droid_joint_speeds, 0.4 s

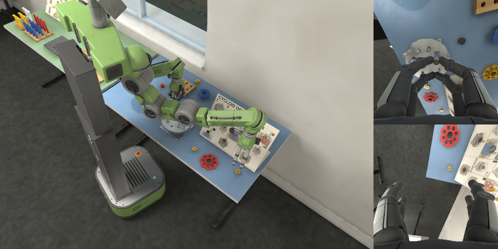R joints 57 26 63 27 113 156 26, 371 -648 345, 0 0 -100, 87 49 0, 126, tips 18 -74 147, 18 74 147, -18 74 147, -18 -74 147. L joints -42 -16 64 66 116 152 -21, 379 -69 211, 1 0 -100, 100 2 1, 7, tips 18 12 146, 18 -11 146, -18 -6 145, -18 4 145. Torso joints 758. Base. Camera -302 -1072 1462, 38 50 -78, 82 -57 4

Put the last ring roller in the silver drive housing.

[0.00, 0.00, 0.00, 0.00, 0.00, 0.00, 0.00, 0.00, 0.000, 0.000, 0.000, 0.000, 0.000, 0.000, 0.000, 0.000, 0.000, 0.000, 0.000, 0.000, -0.53, 0.08, 0.00, -0.10, 0.01, -0.01, -0.13, 1.00, 0.000, 0.000, 0.000, 0.000, 0.000, 0.000, 0.000, 0.000, 0.000, 0.000, 0.000, 0.000, 0.000, 0.000, 0.000, 0.000]
